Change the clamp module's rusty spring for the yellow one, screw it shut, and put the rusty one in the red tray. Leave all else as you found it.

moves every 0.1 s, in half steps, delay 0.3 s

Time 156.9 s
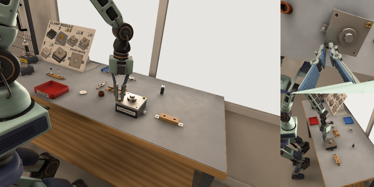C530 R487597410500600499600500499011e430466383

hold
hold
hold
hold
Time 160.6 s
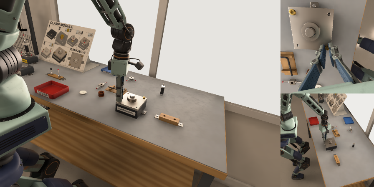C530 R489597409500600500480500402011e443467364

R500500500500616500500
R500500500500618500500
R501500502500618500500
R503500500500618500500
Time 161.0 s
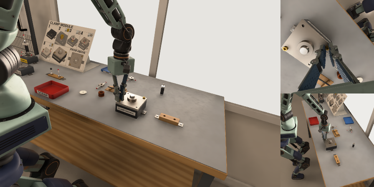C530 R489598408500600501411500454011e440466368

R503500500500620500500
R503500500500618500500
R503500500500618500500
R503500500499620498500
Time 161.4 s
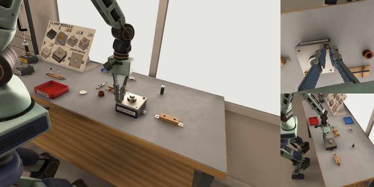C530 R488598408500600500409500541011e437466373

R503500500499620498500
R503500500500616497500
R503500500500618497500
R504502499500620500500e494502512
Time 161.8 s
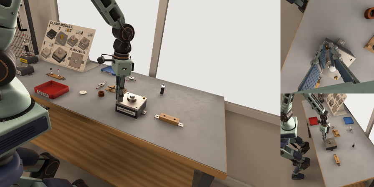C530 R486598408500600499486501599011e434466377

R504502499500620500500e496502511
R502502499499618498500
R502500499499618498500
R502500499500620500500
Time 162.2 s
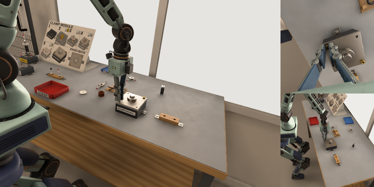C530 R486598409500600499560500580011e433466380

R502500499500616500500
R502500499499600498500
R502500499499578498515
R502500499500544500510
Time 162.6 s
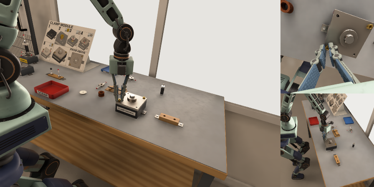C530 R487598410499600500600501502011e430467383

R500500500500514500500
hold
hold
hold
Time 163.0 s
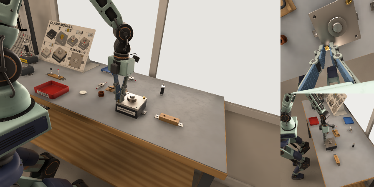C530 R488598410499600500585500447019e429467386

hold
hold
hold
R500500500500450500500
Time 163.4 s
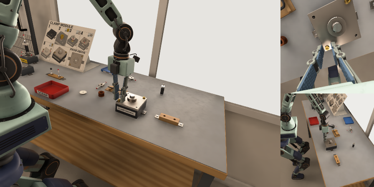C530 R487598410500600500584500446022e428467386

R502500499500400500500
R502500499500384500500
R500500500500384500500
R500500500500382500500
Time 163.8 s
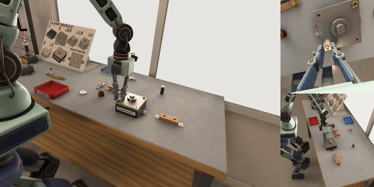C530 R487598410500600500598500481021e430467385

R502500499500380500500
R503500500500380500500
R501500502500380500500
R500500500500384500500
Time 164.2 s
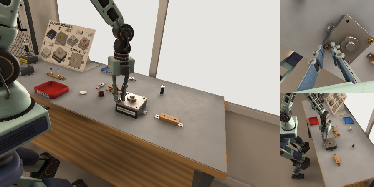C530 R486598409500600499584500555021e432466382

R499500498500384500500
R497500500500382500500
R498500501500382500500
R500502500500380500500
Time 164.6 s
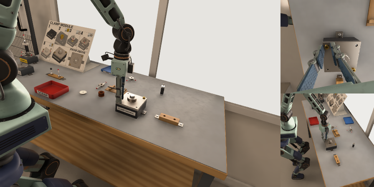C530 R487598408501600500508500600021e434466378

R502502499500382500500
R502500499500382500500
R500498500500384500500
R499498498498380501500e515502476
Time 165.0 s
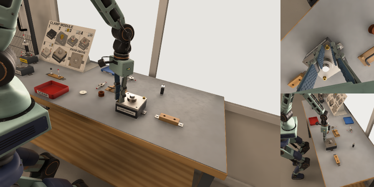C530 R488598408501600501427500568021e436466374

R499500498500380500500
R500500500500382500500
R498500501500382500500
R500500503500380500500
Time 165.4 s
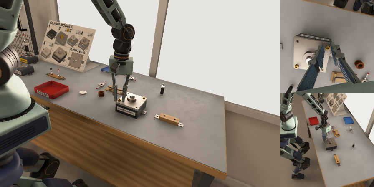C530 R489598408500600500401500485021e439466370

R501500502500386500500
R502500499500400500500
R500502497500422500479
R499502498500454500500
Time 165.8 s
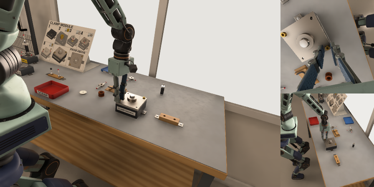C530 R489598409500600500450500414021e442467366

R500500500
hold
R500500500500510500500
R500500500500550500500
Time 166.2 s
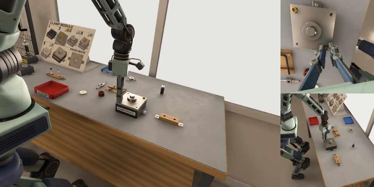C530 R489598410500600500496500400011e444468363

R499502498500594500500
R499502498500616500500
R500502500500618500500
R500502500500616500500
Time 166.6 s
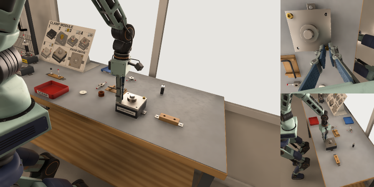C530 R489598409499600500470500405011e443468364

R500500500500618500500
R501500502500620500500
R501500502500618500500
R501500502500620500500
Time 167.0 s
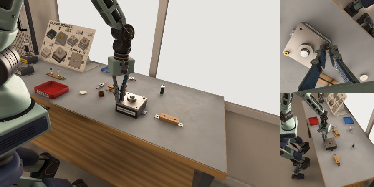C530 R489598408500600501407500464011e440467368

R501500502500618500500
R503500500500618500500
R503500500500618500500
R504500499500620500500
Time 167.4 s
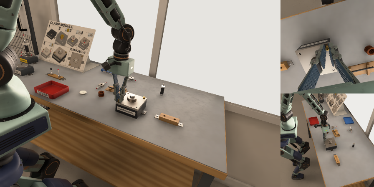C530 R487598407500600500414500551011e437466372

R504500499499620498500
R504500499499620498500
R504502499499618498500
R504502499499618498500e494500512
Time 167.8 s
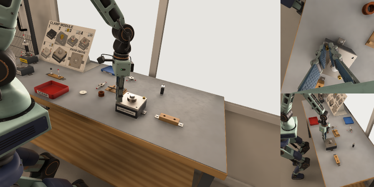C530 R486598408500600500486500599011e435466376

R506502498499618498500
R506500498500620500500
R506500498499620498500
R505502496499620498500
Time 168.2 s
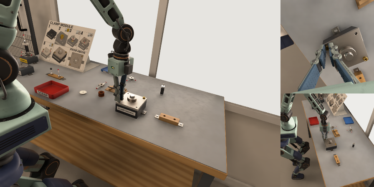C530 R486598409500600499569501573011e433466380

R505502496499614498500
R504502495499600498500
R502502496499580498514
R502502496497544500510
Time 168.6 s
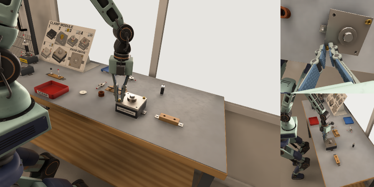C530 R487598410499600500600501491011e431467384

hold
R500502500500502500500
R500500500
hold
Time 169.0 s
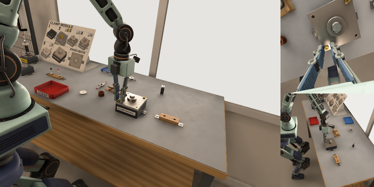C530 R488598410499600499584500446021e429467387

hold
R500500500500450500500
R500500500500400500500
R500500500500382500500
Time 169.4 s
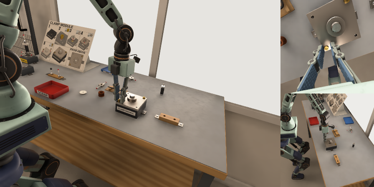C530 R488598410499600500584500446021e429467387

R500500500500380500500
R500498500500380500500
R500498500500382500500
R500500500500382500500
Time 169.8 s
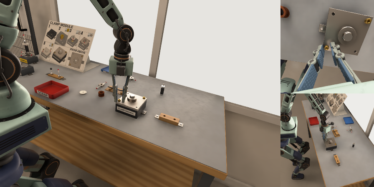C530 R487598410500600499599500514021e431467384

R500502500500382500500
R500500500500380500500
R500498500500380500500
R500500500500382500500
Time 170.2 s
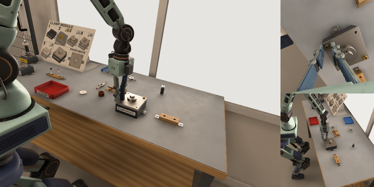C530 R486598409501600499551500586021e433466380

R498502501500380500500
R498502501498382501500
R500500500498382501500
R502500499501382502500
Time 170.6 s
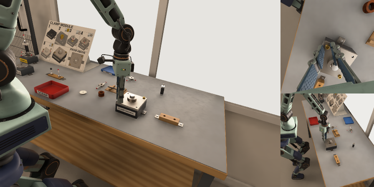C530 R487598408501600500454500589021e436466375

R500500497501382502500
R499500498500382500500e515502476
R498500501500382500500
R500500500500382500500
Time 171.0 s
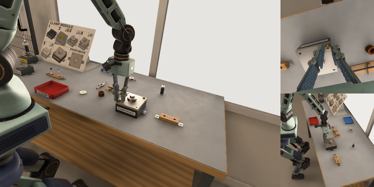C530 R488598408500600501405500530021e438466373

R501502502500382500500
R500502500500382500500
R500500500500386500500
R500498500500402500500
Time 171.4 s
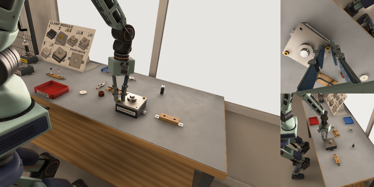C530 R489598408500600500417500444021e441467368

R501500502500422500479
R501500502500456500500
R500500500
hold
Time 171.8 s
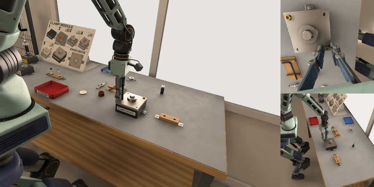C530 R489598410499600500489500401020e444468363

R500500500500508500500
R499500498500550500500
R497500500500594500500
R497500500500616500500
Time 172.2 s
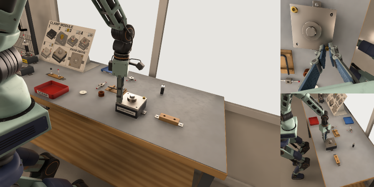C530 R489598410500600500495500400011e444468363

R498500501500618500500
R498500501500620500500
R500500503500618500500
R501500502500618500500
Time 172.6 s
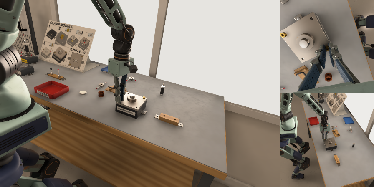C530 R489598408500600500432500427011e442467366

R501500502500618500500
R502500503502618499500
R502502503502618499500
R502502503500620500500
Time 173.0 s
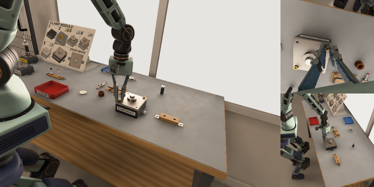C530 R488598407500600500400500508011e439467371

R504502502500620500500
R504500502500618497500
R506500501500620497500
R506500501500618500500
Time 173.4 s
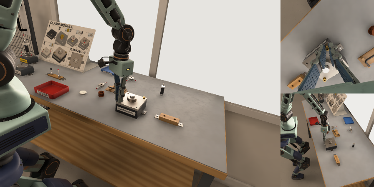C530 R487598408500600500444500583011e436466374

R506502501500620500500e494502512
R506502501499618498500e494500512
R506502498499620498500
R506502498499620498500
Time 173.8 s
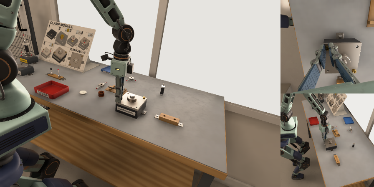C530 R486598409499600500530500595011e434466378

R505502496499618498500
R505502496499620498500
R502502496499616498500
R502502496499600498500
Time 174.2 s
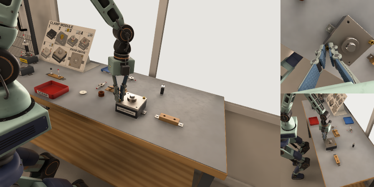C530 R486598410499600500594501535011e432467382

R502502496497578500515
R502502496498544501510
hold
R500502497499502498500
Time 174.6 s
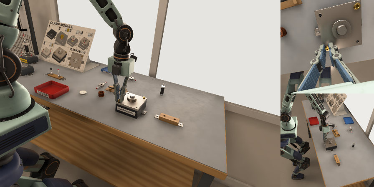C530 R487598411500600500590501457011e429467386

hold
hold
hold
R498498501500450500500
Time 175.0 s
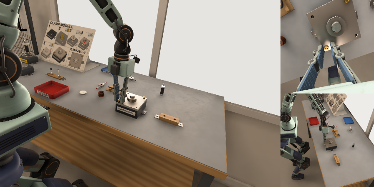C530 R488599410500600499584500446021e429468387

R498498501500400500500
R500500500500384500500
R500502500500380500500
R500500500500380500500
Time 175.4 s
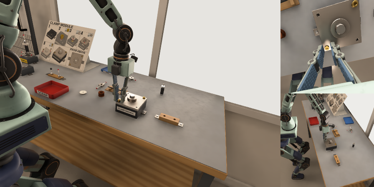C530 R487598410500600499598500479021e430467385

R500500500500382500500
R500500500500380500500
R499500498498382501500
R500500500498384501500
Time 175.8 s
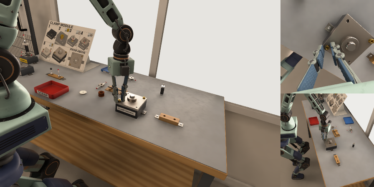C530 R486598409501600499583500555021e432467382

R501500502501382502500
R500500500501382502500
R500500500500380500500
R501500502500382500500
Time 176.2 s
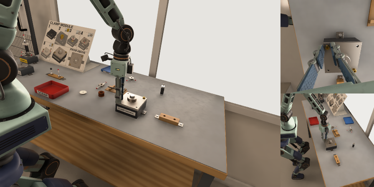C530 R486598408501600499509500600021e434466378

R501500502500380500500
R500500500500382500500
R499500498500382500500
R499500498500380500500e516502475
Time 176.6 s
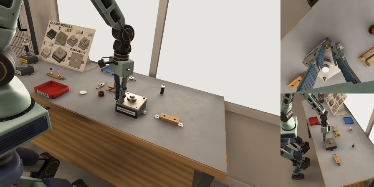C530 R488598408501600500420500560021e437466374

R500500500500382500500
R500500500500382500500
R500500500500382500500
R499500498500384500500
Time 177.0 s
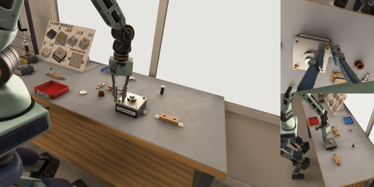C530 R488598408500600501401500485021e439467370

R500500500500386500500
R500500500500398500500
R502500499500420500479
R500500500500456500500
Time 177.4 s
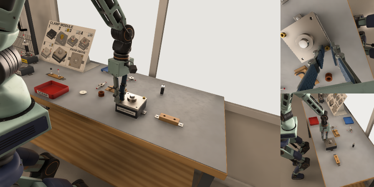C530 R489598409500600500449500414021e442467366

hold
hold
hold
hold
